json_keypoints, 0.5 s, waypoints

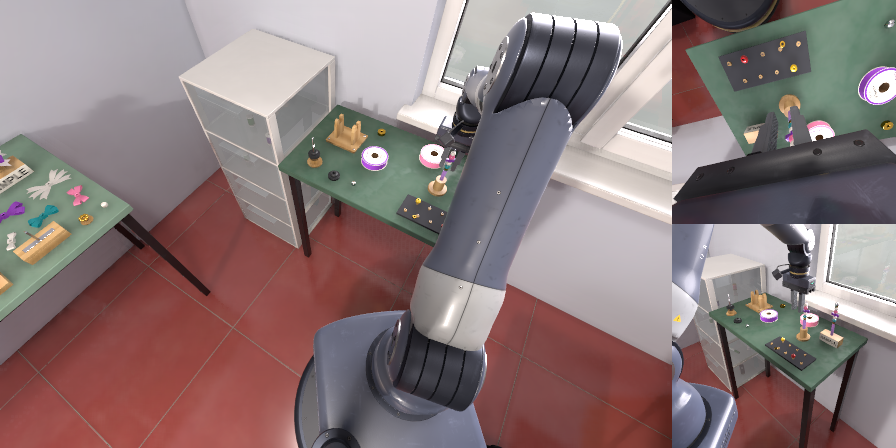R 532 -217 165, 1 0 -100, 58 81 0, 21. Base. Camera 10 145 755, 53 -6 -85, -11 -99 0
{"arm": {"points": [531.6, -216.5, 284.6, 520.4, -233.1, 164.6, 544.1, -199.9, 164.7]}, "base": [0.0, 0.0, 0.000]}

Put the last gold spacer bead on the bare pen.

{"arm": {"points": [494.8, -169.1, 230.0, 476.4, -176.2, 109.9, 514.2, -161.0, 110.2]}, "base": [-0.1, 0.0, 0.000]}
